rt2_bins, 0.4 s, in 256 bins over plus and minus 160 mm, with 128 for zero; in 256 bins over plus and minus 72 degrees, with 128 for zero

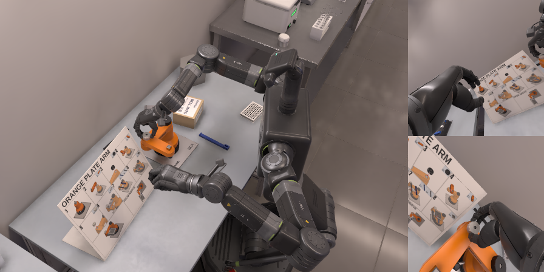R 537 24 210, 0 2 -100, 100 -4 0, 26, tips 14 25 124, 25 65 126, 6 67 125, -10 41 57, -22 41 52. L 400 370 373, 51 -14 -85, -82 22 -53, 30, tips 15 -24 124, 24 -69 126, 6 -69 125, -10 -40 66, -22 -40 59. Base. Camera 222 1128 1423, 5 -69 -73, -99 -14 7

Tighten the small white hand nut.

0 128 128 128 128 128 46 225 128 128 128 128 128 128 128 128 128 127 129 127 128 128 128 128 128 128 128 128 128 176 128 128 128 128 128 128 128 128 128 128 128 128 128 128 128 128 128 128
